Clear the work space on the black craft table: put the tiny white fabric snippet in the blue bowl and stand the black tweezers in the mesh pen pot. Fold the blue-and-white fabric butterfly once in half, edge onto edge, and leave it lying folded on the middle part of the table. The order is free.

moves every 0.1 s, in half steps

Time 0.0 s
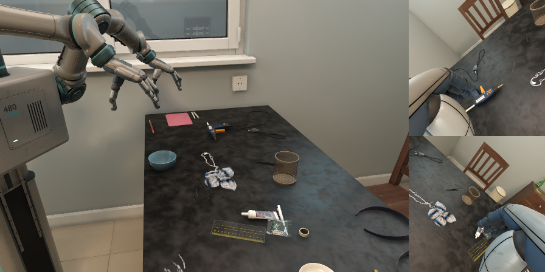C525 R452565441500600500597501522093t515490622i521603619m504605623r487605619l472601598e370504372 L458585552500600501402500478093t515510622i521397619m504395623r487394619l472398598e421510470

hold
Lm500501500
Li498500500m500515501r500508502l500502501
Li496500500m500539494r500536501l501519507
Li495500500m501558477r501558485l504543503
Lm502552466r503561465l508561482
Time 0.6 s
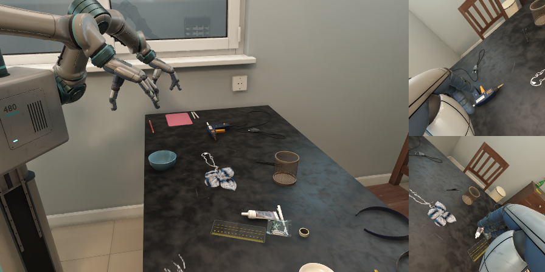C525 R452565441500600500597500522093t515490622i521603619m504605623r487605619l472601598e370504372 L458585552500600501402500478075t515510622i517397619m505444612r487441615l474428605e421510470

Lm502530470r504539462l509549468
Li499500500m501511483r503517472l506526473
Lm501503493r501505487l503508484
Lt500499500i500501500r500502494l502502493
L510512495t500488500i499511503r500501496
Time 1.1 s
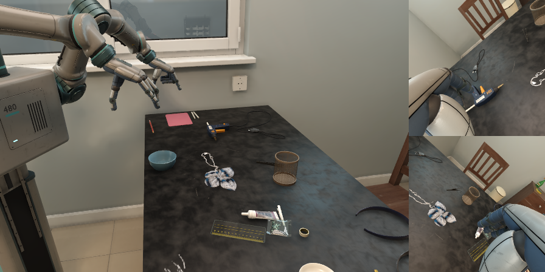C525 R452565441500600500597500522093t515490622i521603619m504605623r487605619l472601598e370504372 L458585552500600501402500478064t515509622i516398619m506463587r491469580l481468572e421510470

L524528485r500500498
L541548474499500502500t500489500e521522488
L554564466t500492496i500506499e517516495
L561570465499500502500t500489488i500510490e511506506
L562572463499500502500t500490487i501513484e517512506
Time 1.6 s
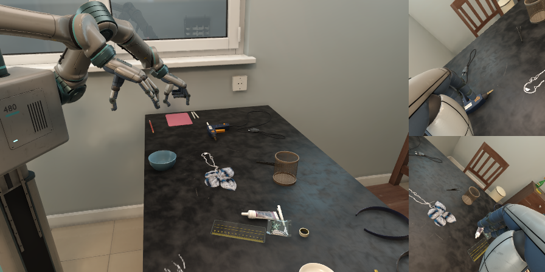C525 R453565441500600500597500522093t515490622i521603619m504605623r487605619l472601598e370504372 L472600544498600500402498478036t515490615i515414617m507463587r491469579l481468571e425514469

L560570462499500502500t501490488i502511485e522514510
L563572461499500502500t502489492i502510492e526518511
L562572463497500501500t502489495i502510497e526520516
L562572463t501489497i501511499e531526515
L556568467499500502500t500493499i500503499e534536506
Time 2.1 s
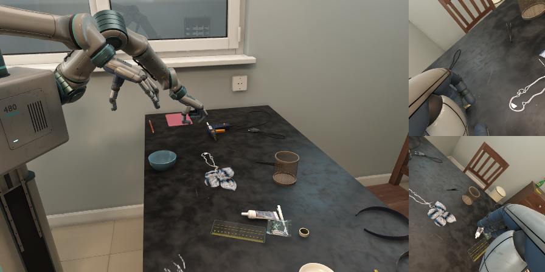C525 R453565441500600500597500522093t515490622i521603619m504605623r487605619l472601598e370504372 L489620534496600499402495478012t517474604i517431605m507464587r491469579l481468571e433519472

L549566471t500494498i501507497m500501498r500501497l501500498e535544498
L540560476t500500499i501504500m499500500r500500499l501500500
L529552483t501500500
L519548490t500499501m500500501
L513550492t500497500
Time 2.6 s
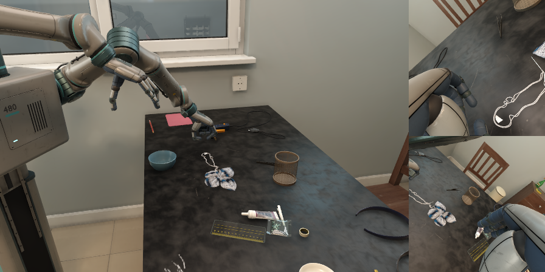C525 R452565441500600500597500522093t515490622i521603619m504605623r487605619l472601598e370504372 L498636529495600499402495479006t518471604i518435605m506464587r491469578l482468571e441530472

L512548496t500495498i501507497m500500499r500500499l501500499
L510546495t501487494i502514492m500501496r500501496l501501497
L505532498t500497499i500504498m500500499r500500499l501500500
L501512498t500503502i499494503m500499502r500500501
L500502500m500499503l500499502
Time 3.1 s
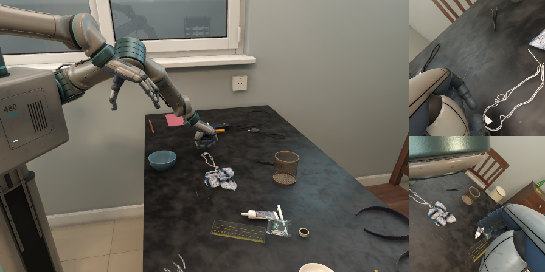C525 R453565441500600500597500522093t515490622i521603619m504605623r487605619l472601598e370504372 L499644529495600499402495479000t518466603i519440603m506464586r492469578l482468570e444538473

hold
L500500500
L500510500
L499526502
L499530504
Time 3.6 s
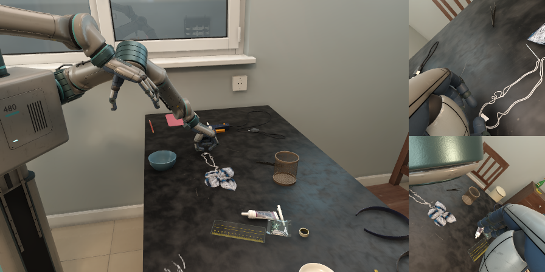C525 R452565441500600500597500522093t515490622i521603619m504605623r487605619l472601598e370504372 L499648529495600499402495479004t518469604i518436605m506464587r492469578l482468570e445540473

L501524503
L499520502
L499518502
L497516501499498502500
hold
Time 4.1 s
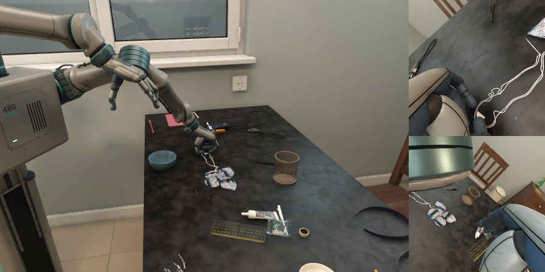C525 R452565441500600500597500522093t515490622i521603619m504605623r487605619l472601598e370504372 L500651529496600499403496478003t518469604i519437603m506464587r492469578l482468570e447543474

L496514499499500502500
Li499498503
Lt500499500
Lt500495500i500502502
L492512499
Li500503501
